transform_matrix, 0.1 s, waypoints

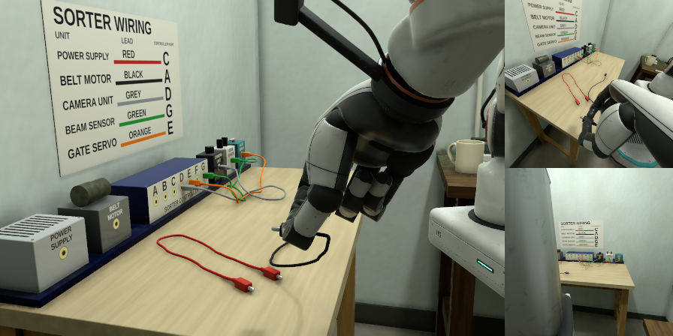R 554 342 126, 41 -10 -90, -23 -97 0, 0, tips 28 51 154, 26 80 156, 9 65 88, -14 62 79, -32 60 71. Base. Camera 643 814 303, -10 -97 -20, -99 10 -3
matrix: 0.880 -0.232 0.415 0.554 -0.211 -0.973 -0.097 0.342 0.426 -0.002 -0.905 0.126; gripper: 0.000; thumb: 0.028 0.051 0.154; index: 0.026 0.080 0.156; middle: 0.009 0.065 0.088; ring: -0.014 0.062 0.079; little: -0.032 0.060 0.071
base: 0.000 0.000 0.000

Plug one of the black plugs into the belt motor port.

matrix: 0.885 -0.228 0.407 0.549 -0.206 -0.974 -0.098 0.347 0.418 0.003 -0.908 0.127; thumb: 0.028 0.060 0.151; index: 0.028 0.071 0.152; middle: 0.009 0.064 0.088; ring: -0.015 0.062 0.079
base: 0.000 0.000 -0.001
